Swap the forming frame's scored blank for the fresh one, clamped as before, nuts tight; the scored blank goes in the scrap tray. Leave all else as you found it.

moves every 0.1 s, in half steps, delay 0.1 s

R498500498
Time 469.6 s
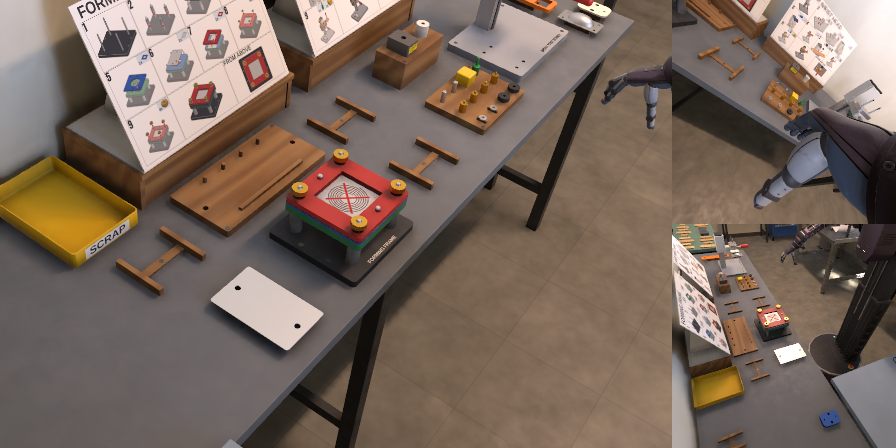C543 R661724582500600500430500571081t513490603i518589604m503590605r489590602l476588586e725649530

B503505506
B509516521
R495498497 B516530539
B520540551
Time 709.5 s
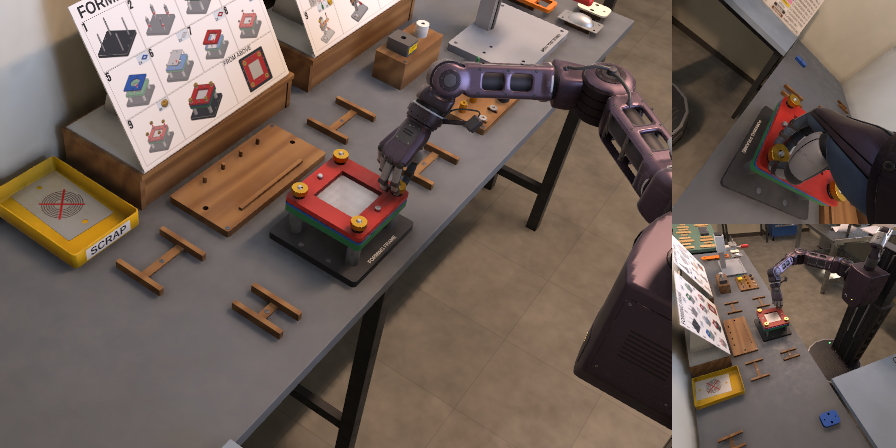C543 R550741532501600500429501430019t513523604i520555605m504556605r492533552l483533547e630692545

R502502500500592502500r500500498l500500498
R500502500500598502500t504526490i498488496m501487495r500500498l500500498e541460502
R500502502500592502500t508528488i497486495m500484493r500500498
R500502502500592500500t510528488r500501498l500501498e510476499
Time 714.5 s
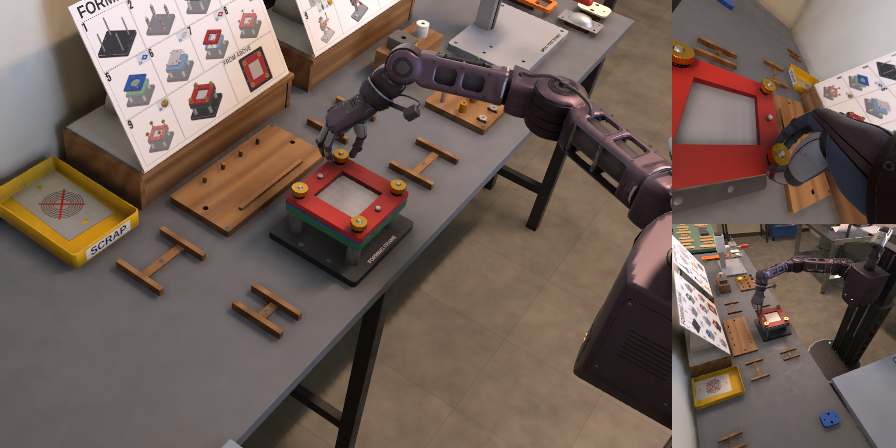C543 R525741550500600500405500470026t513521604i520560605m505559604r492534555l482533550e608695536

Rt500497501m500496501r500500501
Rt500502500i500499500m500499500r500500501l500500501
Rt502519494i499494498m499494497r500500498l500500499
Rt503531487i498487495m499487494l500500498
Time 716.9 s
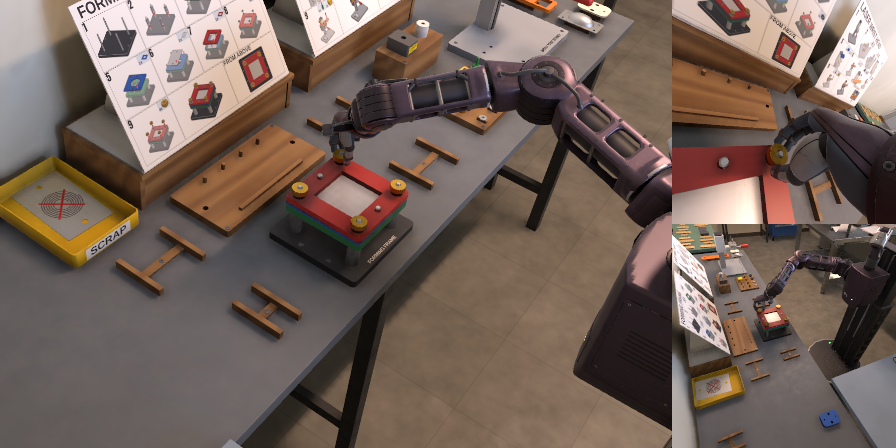C543 R525741550500600501474499596025t508520604i522557605m505559605r492535547l482535543e598682528

Rt503492500i499507500m500506500l500499503
Rt504496501r499499506l500499504
R499500496500496500500i499501500
R500500498500464500500e523494517
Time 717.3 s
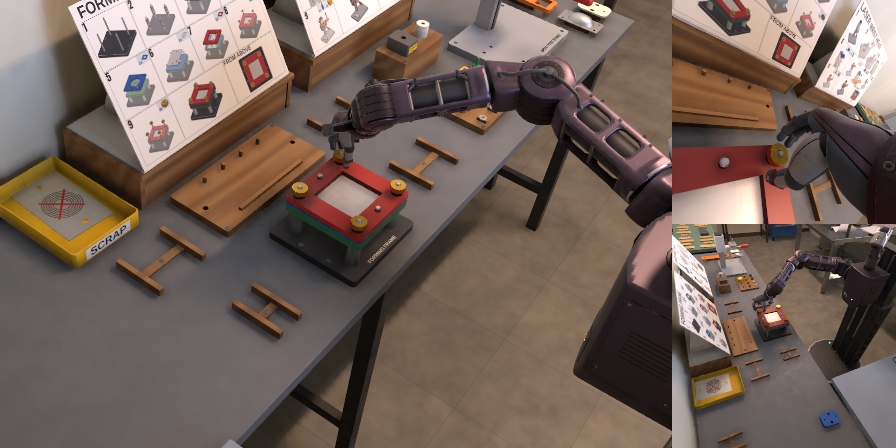C543 R524741550500600501473499596038t511513605i521564605m505565605r492533553l482534547e598682528

R502500498500422500500r500500502l500500501
R504498499500394500500l500500501
R502498498498384500500l500500501
R500498498500390500500r500500501l501500501e547524530
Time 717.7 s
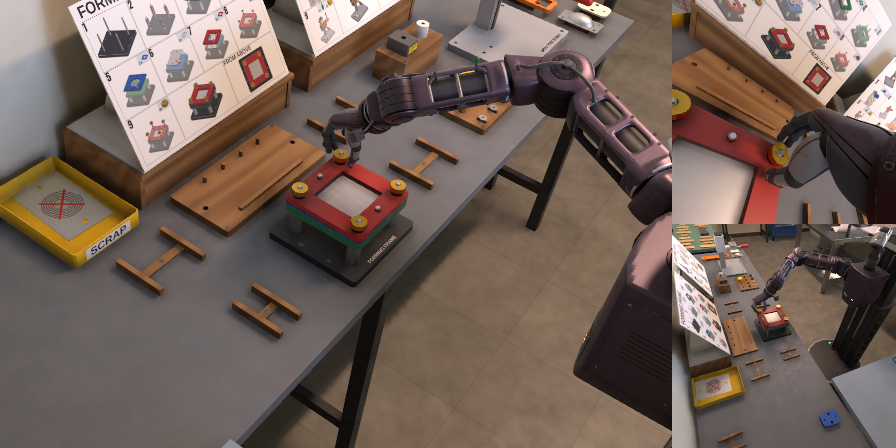C543 R525741550501600500421501561038t512514605i521564605m505565605r492533555l481534548e610683536

R500496498500400502500
R500496500500406502500
R500498500500406502500l500500501
R500498500500410500500
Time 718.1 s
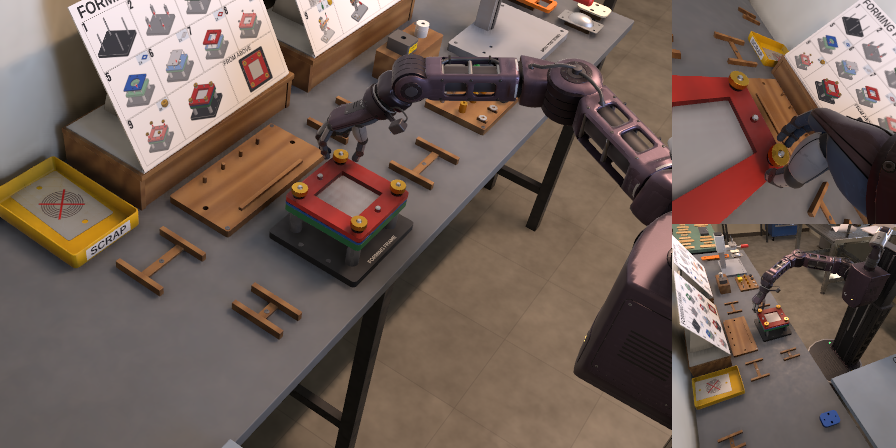C543 R524741550500600500400500498038t512514605i521564605m505565605r492533555l482534549e612691538

R500500498500436500500
R499500496500470502500l500499501
R501498496
hold
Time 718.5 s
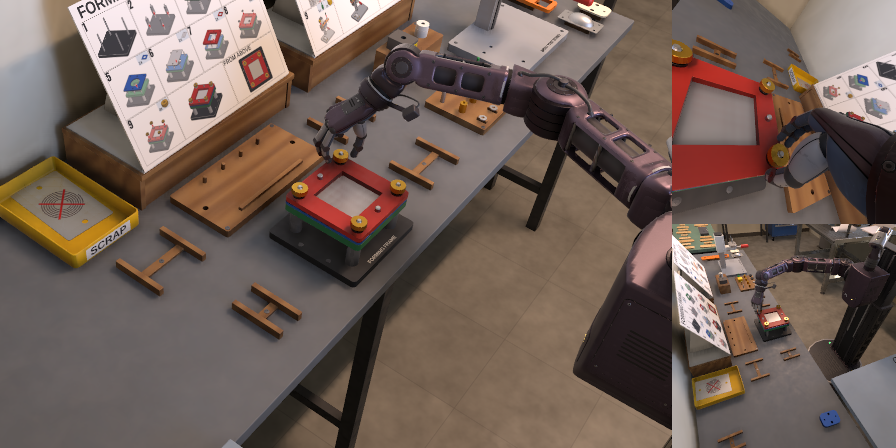C543 R524741550500600500405500470038t512514605i521564605m505565605r492533555l482533550e608695537

Re498510498
hold
hold
hold
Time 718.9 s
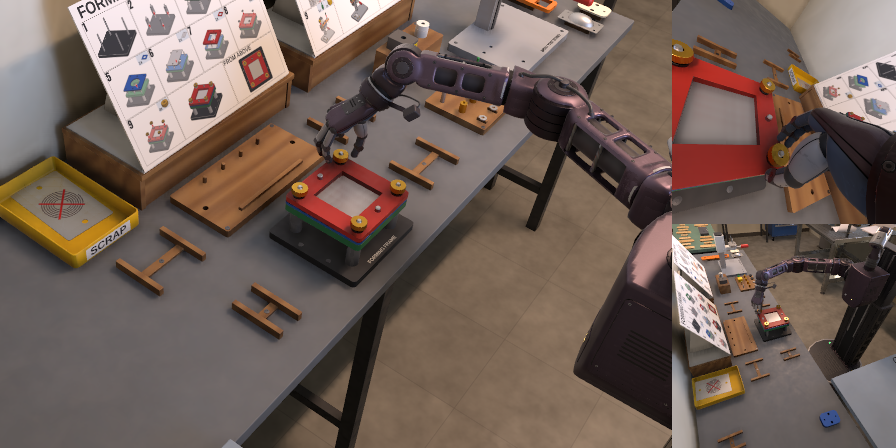C543 R524741550500600500405500470038t512514605i521564605m505565605r492533555l482533550e608696537

Rt501506499i499490500m500490500
hold
Rt500505500i500496500m500495500
Rt500503500i500499500m500499500
Rt500503500i500501500
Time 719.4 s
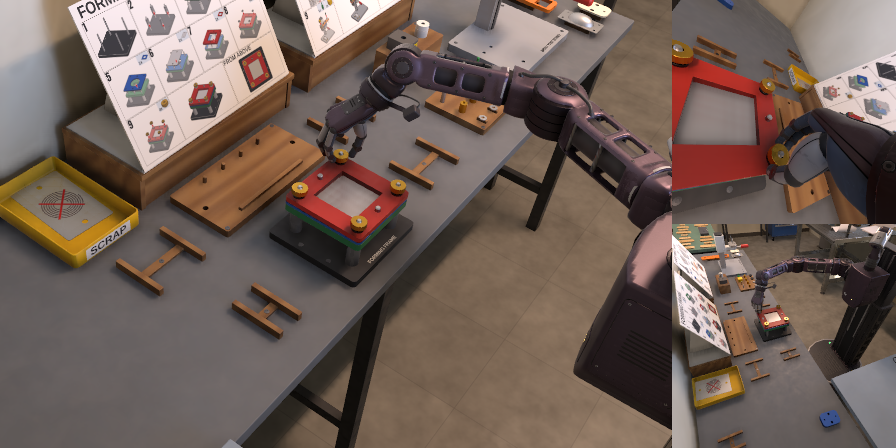C543 R524741550500600500405500470025t513520604i520557605m505557605r492533555l482533550e608696536

Rt500504500
Rt500504500
Rt501511498i499494499m500494498r500501499l501500499
Rt502523492i498488497m500487495r500500498l501500498
Rt504534484i498482494m499482492r500500497
R500498498500518500500l501500498
R500498498500552500500t504534484i498482494m500482492r500500498l501500498
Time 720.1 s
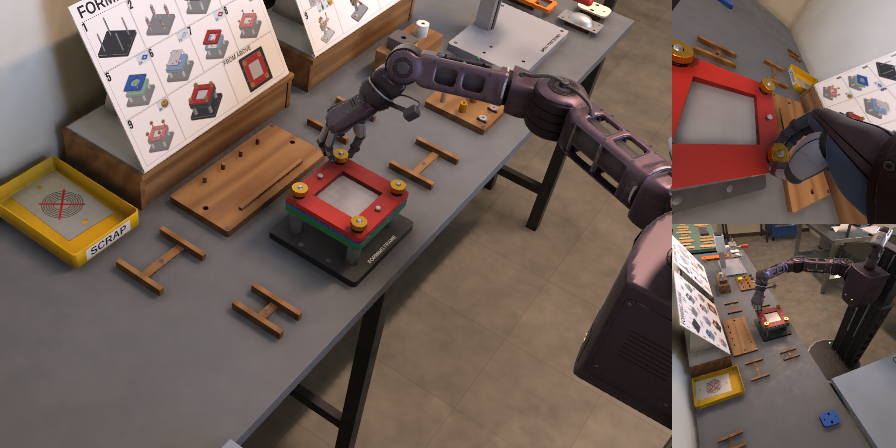C543 R525741550500600500404500471019t513524604i520555605m504555605r492533553l482533549e609695537

R500498498500582500500r500500498
R500498498500594500500t505531486i496484494m500484493r500500498l500500498
R502498498500598500500t507525490i496489496m498487494r500500498l500500498e504470499
R502498498500602500500t511517494i497493497m497490496r500500498l500500498
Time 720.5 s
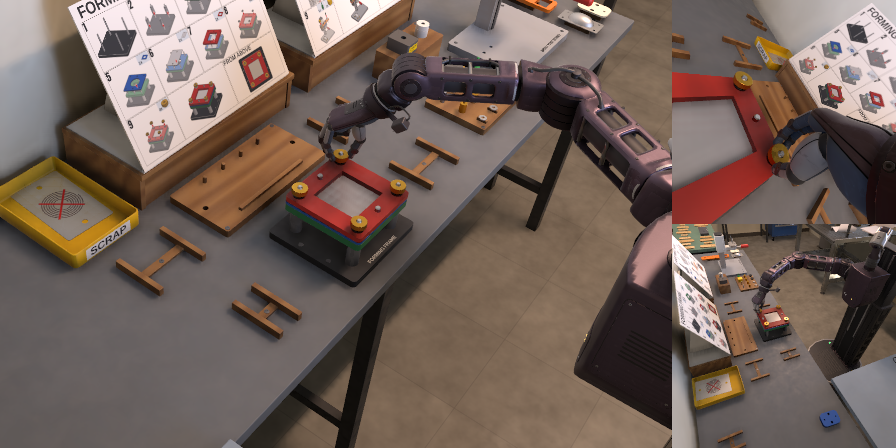C543 R524741550501600500403500524018t506524604i521554605m507555605r492533551l483533546e613689539

R502498498500610502500t514512497i498495499m498492497r500500498l500500498
R499498496500616502500t514508499i498495499m499495499r500501498l500501498
R496496488500618500500t511505499i498495499m500499500e420478446
R494496487500590500500t507505500i499494499m500499501e428472447
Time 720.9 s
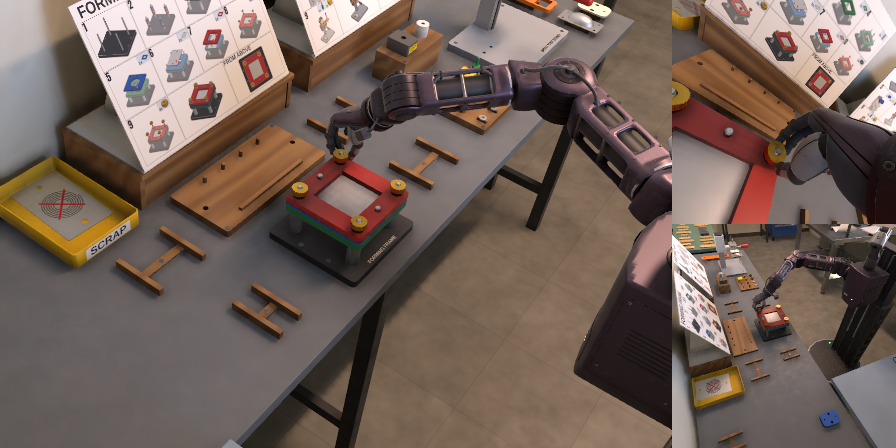C543 R526741551500600500446500584013t506527603i520555605m505550604r492534548l482533544e604686533

R492496489502546500500t506504500i500495499r500501500l500501500e459482467
Rt507507499m500497499e486494488
R495498493t508506499i500496499
Rt509504500m500499499r500501501l500500501
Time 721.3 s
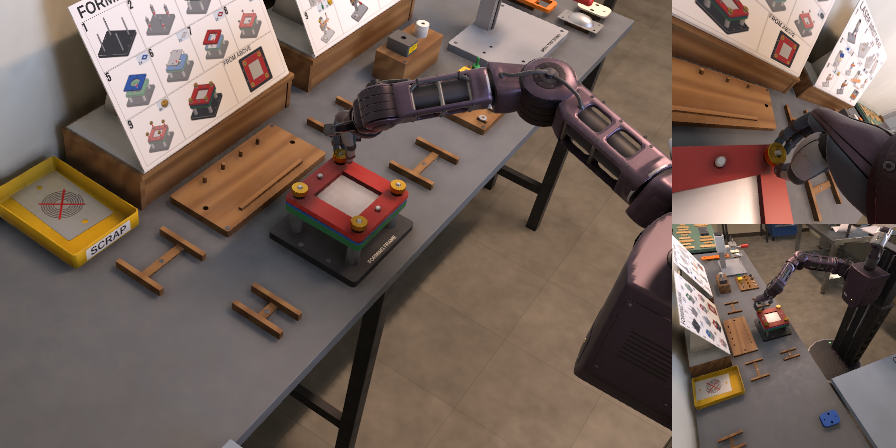C543 R525741551500600501474499597016t505525604i520555606m505551605r492535548l482534544e599683529

Rt506503500i499498500r500500501
Rt502501500i500499500m500499500r500499500
Rt500499500i500501500m500501500r500500499l500500499
Rt501497500i500503500m500503500r500500499l500500499
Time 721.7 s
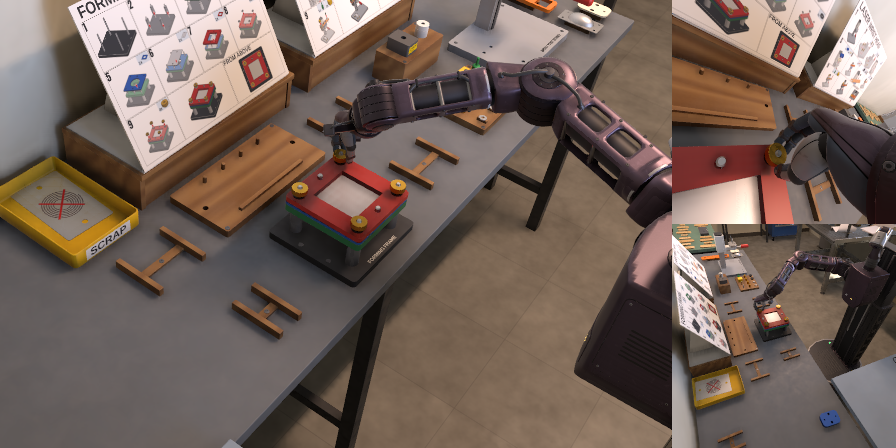C543 R525741550500600501474499596018t503524603i520556606m505553605r492534549l482534544e598683529

Rt502495500i500505499m500506499
Rt506490500i500509499m500511499r500500502l500500502
Rt507491501i500507500m500512500r500499505l500499503
Rt506495501m500507501
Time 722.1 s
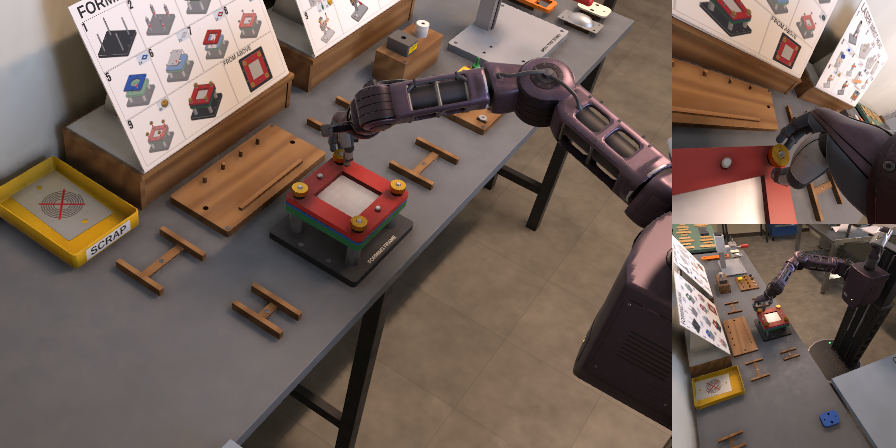C543 R524741550500600501473499596034t507516604i520563605m505562604r492535549l481534545e598683529

Rm500501500r500500504l501498503
Rt502501500m500498500
R501492496500498500500r500500502l501499502
R503470490500494500500e508476501
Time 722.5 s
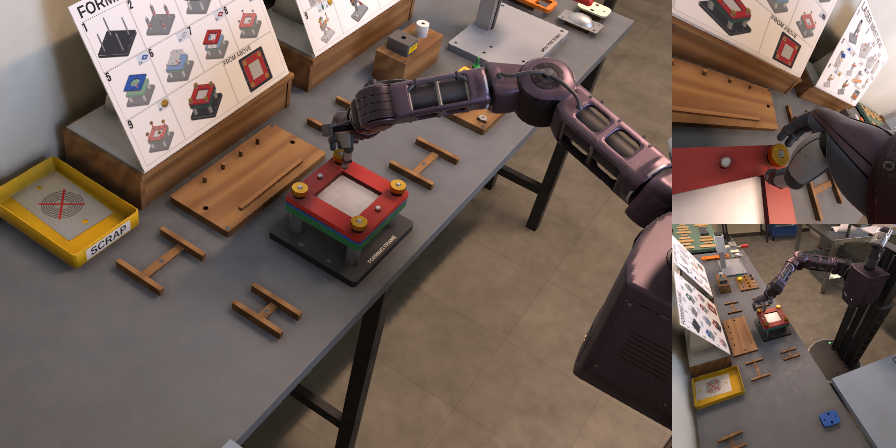C543 R524740550500600500473500596039t512514604i520565606m505565605r492534554l482532548e598683529

R505450479500482500500e519462505
R507460461500450500500l500501501e543468522
R511482446500420500500e560484536
R513496436500404500500e564496540
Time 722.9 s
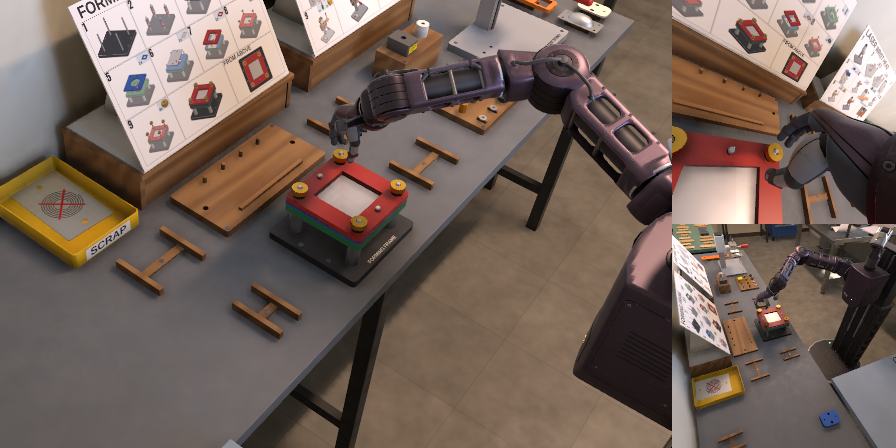C543 R526734543500600500445500584039t512514604i520565606m505565605r492534555l482533549e606677532

R514498429500400500500e559502534
R512498426500398500500e550508527
R512498426498398500500e537514521
R514500425498398500500
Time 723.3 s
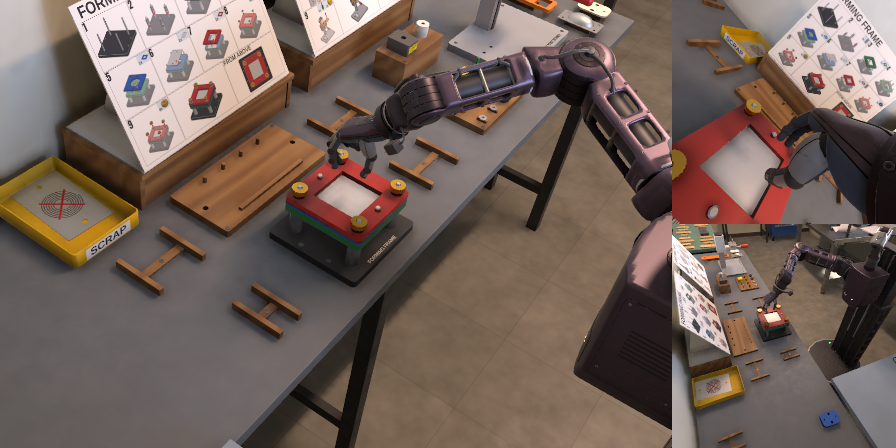C543 R528734529500600501404500529039t512514604i520565606m505565605r492534555l482533550e615678538

R514500427498400500500
R512500428500398500500
R513500430500398500500
R511502434498400500500
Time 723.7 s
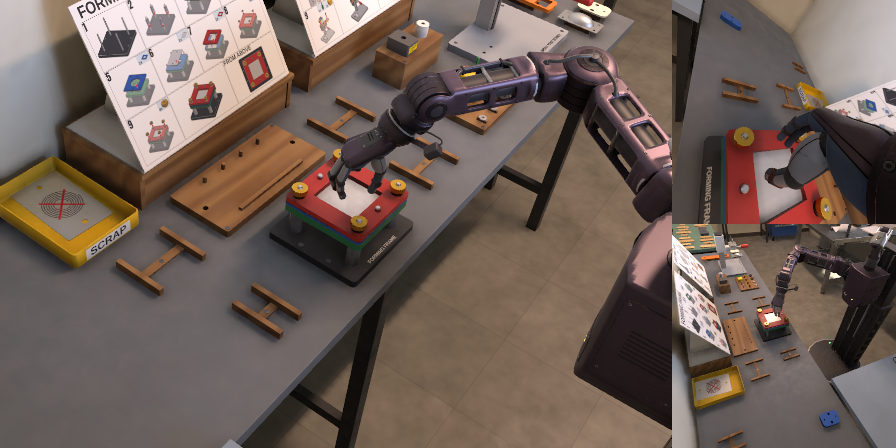C543 R531734517500600501405500468039t512514604i520565606m505565605r492534555l482533550e617682540

R510510442498412498500
R506530459498444500500e472530490
R505544475500478500500e487526496
R503534490500496500500e500516500
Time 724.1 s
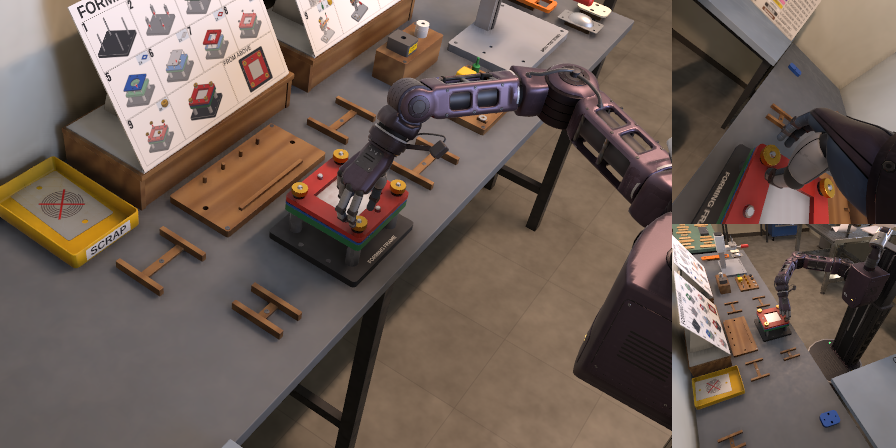C543 R532739507500600501432500426039t512514604i520565606m505565605r492534555l482533550e611691538

hold
hold
hold
Rt500507500i500492500m500493500
Rt500504500i499497500m500498500
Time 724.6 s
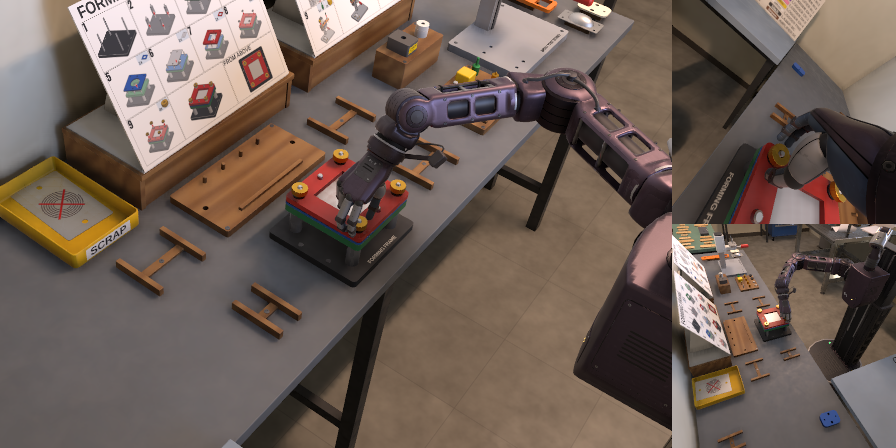C543 R532741507500600500432500426036t512515604i520563606m505563605r492534555l482533550e611692538

Rt501516497i499492498m500493498r499500499l500500499
Rt500504500i500494500m500495500r499500500l500500501
Rt500502501i500495500m500496501l500500501
Rt500501500i500501500m500501500r500500501
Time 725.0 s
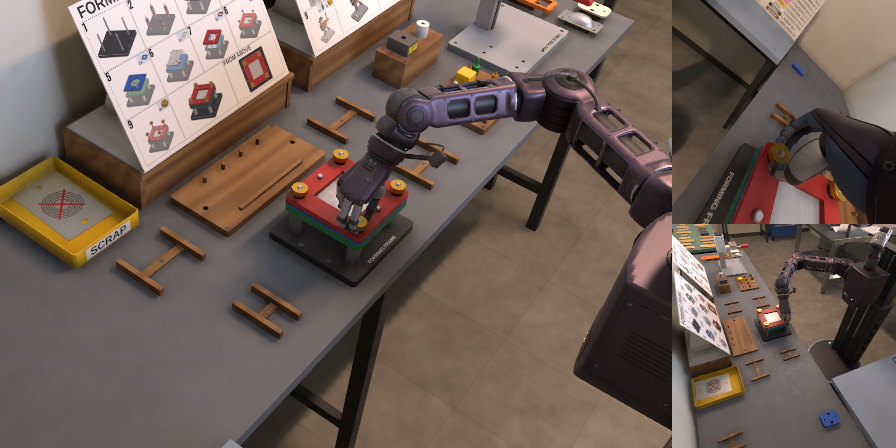C543 R532741507500600500432500426023t513521604i520557606m505558605r491534555l482533550e611692538

Rt502516495i499495498m500495497r500500499l500500499
Rt503529488i498488496m500488495r500500497l501500498
R500498498500508500500t504532485i498484495m500485494
R499498496500542500500l501500498
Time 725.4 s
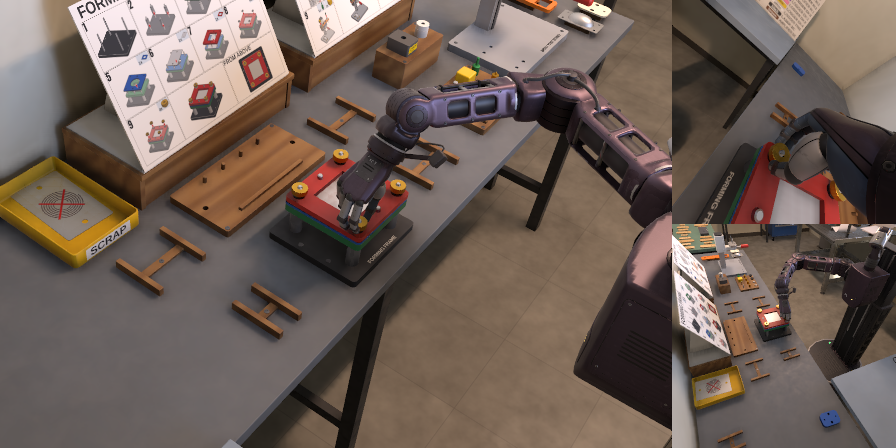C543 R533741507500600500432500427020t513524604i520556605m505557604r491534553l482533549e611692538

R499498496502576500500t504532485i498483494m499484494r500500498l501500498e523448507
R499498496500590500500r500500498e514428498
R500498498500588500500r500500498l500500498
R498498498498588500500e495474493
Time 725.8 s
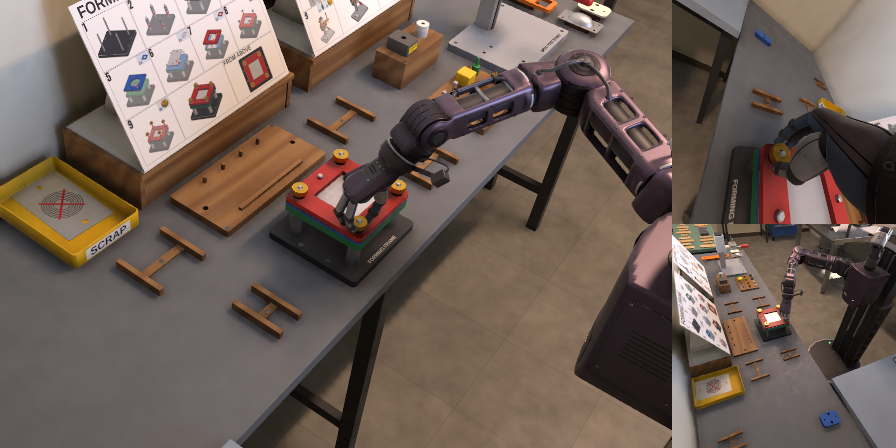C543 R533741506500600501406501467018t508525603i521554605m504557604r492534551l483533547e614684539

R498498500500598500500t511530486i497486495r500500498l500500498
R498498502500606500500t513527488i497488496m501486494r500501498
R498498502500614500500t514524491i496490497m501487495r500501498l500501498
R498498500500612502500t515522492i496491497m500488496e432466449
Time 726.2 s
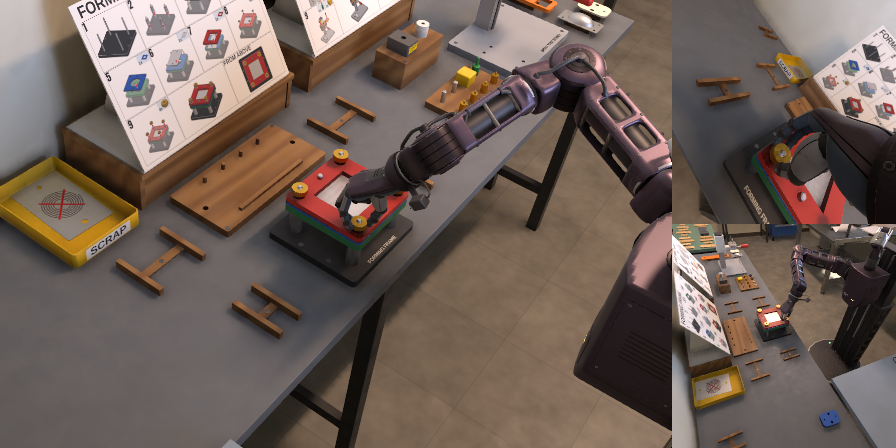C543 R532741507501600500409501542017t506526603i522555605m505556604r492534549l482533544e608680535

R499498496502578502500t515520493m499491497r500501499
Rt516517494i498491497m499496499r500501499l500501499e470472470
R497496490t515513496i498492498m500501500
Rt514510497i498493498m500502501r500501499
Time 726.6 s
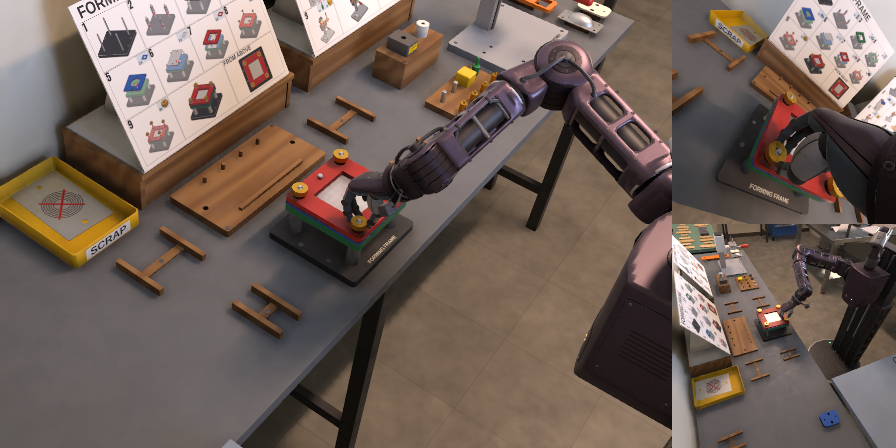C543 R533741508500600501429499570015t506527603i520556605m504552603r492535548l482535543e602675529

Ri498490497
Rt507506499i499494498
Rt501501500i500499500m500499500
Rt500499500i500502500m500501499r500499500
Rt502497500i500505500m500503499
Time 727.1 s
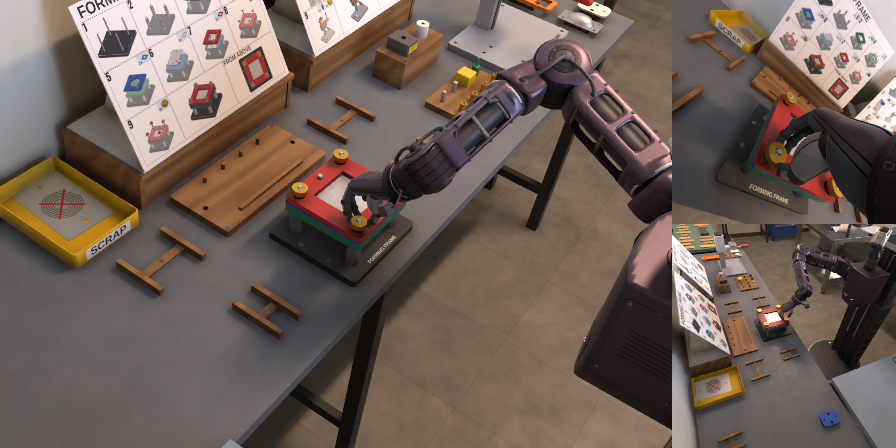C543 R533741507500600501429499570017t504525603i520557605m504553604r492536547l482535543e601674529

R499498492498500500500t504490501i500510500m500509500r500500501l500500501
Rt507482501i500513500m500518501r500500502l500499503
Rt506484501i500509500m501516501r500499505l501498503
Rt504492501m501508501r500499504l501499504
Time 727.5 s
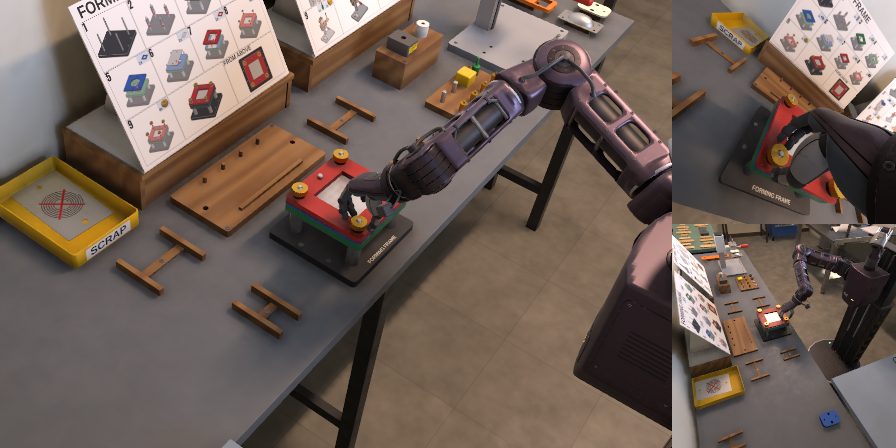C543 R532740506500600500429500570037t508515604i520566605m504563604r492535548l482534544e601674529

Rt502499500
Rr500500502l500500502
R502486498m500499500e501484496
R504458497r500500502l500500501e508452487
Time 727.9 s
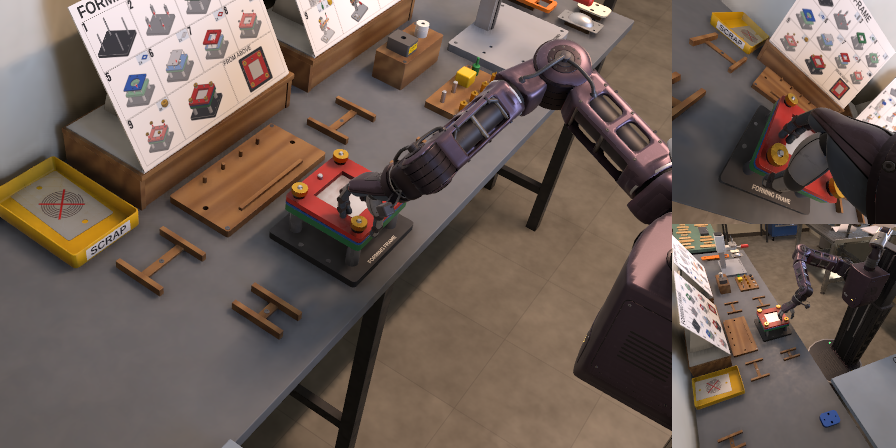C543 R532741507500600500429500570051t512508604i520570605m505571605r492534552l482533548e601674529

R519434503500498500500l500500501e526426486
R548430514500492500500r500500502l500500501e559430506
R576442526500488500500l500500501
R591456532500484498500
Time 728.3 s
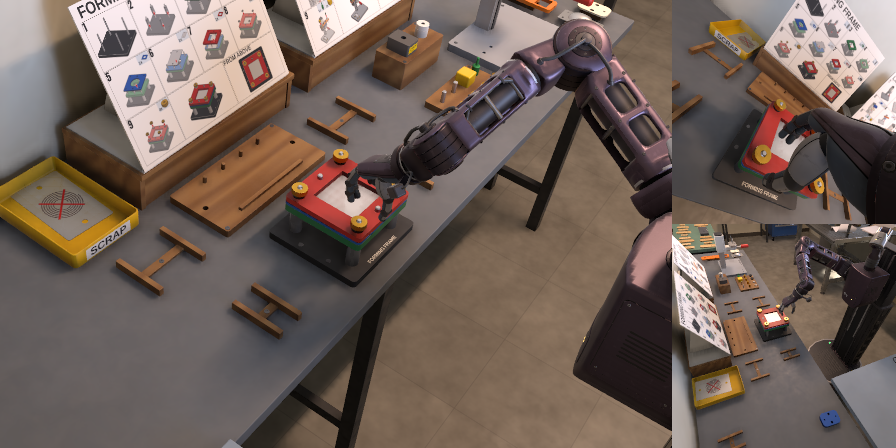C543 R538729509500600500427500568050t512508604i520570605m505571605r492534555l482533549e612661530

R598462535500484498500
R597466533500482498500
R597466533500482498500
R597466533502484498500
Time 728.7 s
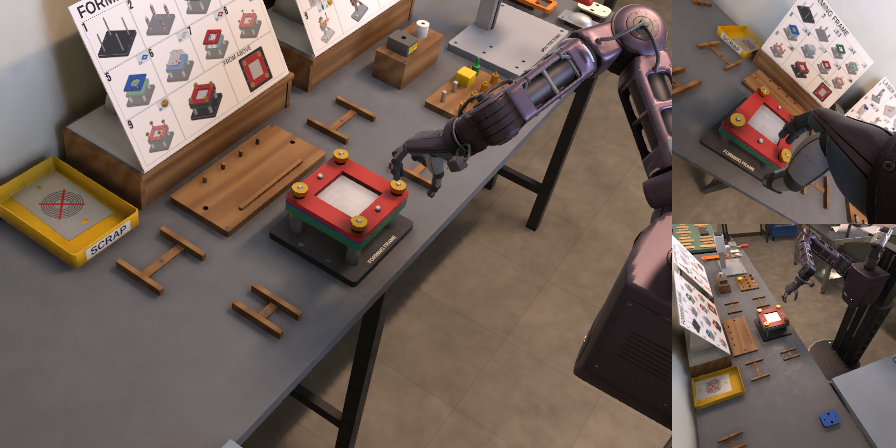C543 R558721516500600500419500559050t512508604i520570605m505571605r492534555l482533549e637661538

R591470530502486500500
R574476524500488498500
R549484517500490498500
R523492509
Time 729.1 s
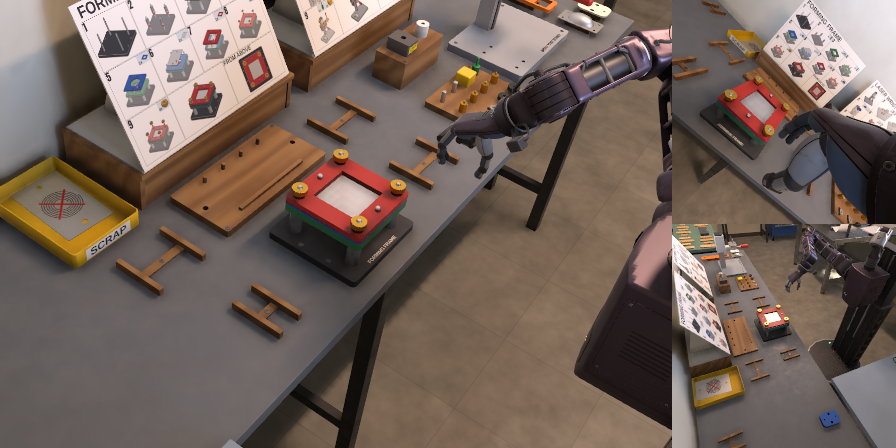C543 R573716521499600500414499552050t512508604i520570605m505571605r492534555l482533549e654666540

hold
hold
hold
hold
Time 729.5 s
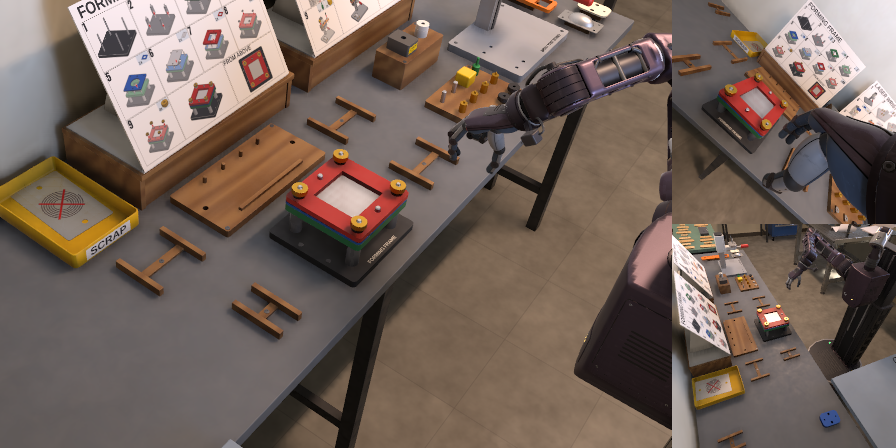C543 R576715522500600500413500550050t512508604i520570605m505571605r492534555l482533549e658668541

hold
R498500498
hold
hold
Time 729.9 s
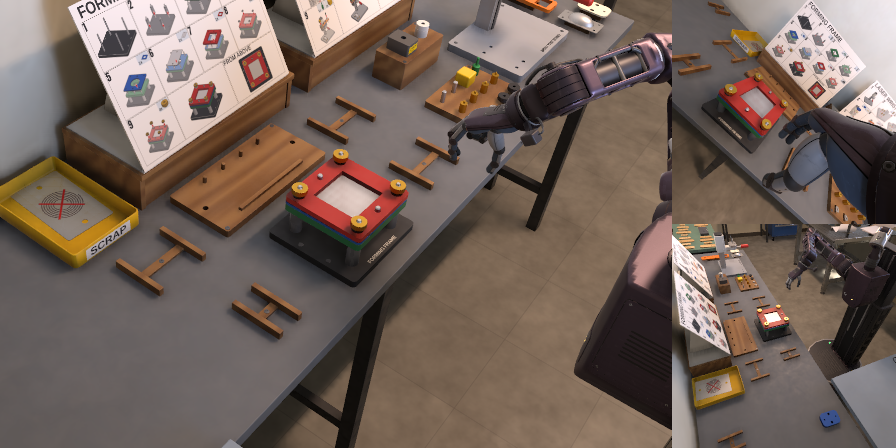C543 R576715522500600500413500550050t512508604i520570605m505571605r492534555l482533549e658668541

hold
hold
hold
hold
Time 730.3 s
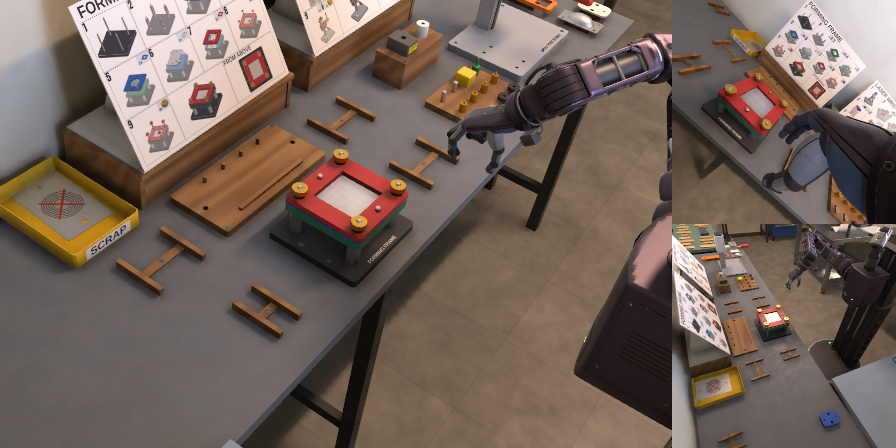C543 R576715522500600500413500550050t512508604i520570605m505571605r492534555l482533549e658668541

done
